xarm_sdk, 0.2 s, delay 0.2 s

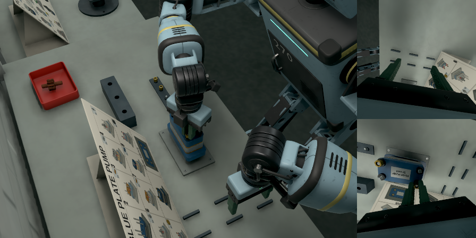R 494 60 149, 0 0 -100, -43 90 0, 12. L 473 324 198, 0 0 -100, 100 1 0, 78. Base. Camera 775 598 992, -26 -55 -79, -90 44 -1
right.set_servo_cartesian([493.9, 60.3, 148.8, 179.8, 0.1, -154.7])
right.set_gripper_position(94)
left.set_servo_cartesian([473.0, 324.1, 197.8, -179.9, -0.2, 90.6])
left.set_gripper_position(602)
base.move(0.0, 0.0, 0.0)

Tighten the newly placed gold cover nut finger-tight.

right.set_servo_cartesian([494.2, 58.9, 148.7, 179.7, 0.0, -207.4])
right.set_gripper_position(2)
left.set_servo_cartesian([473.0, 323.9, 197.8, -179.9, -0.2, 90.6])
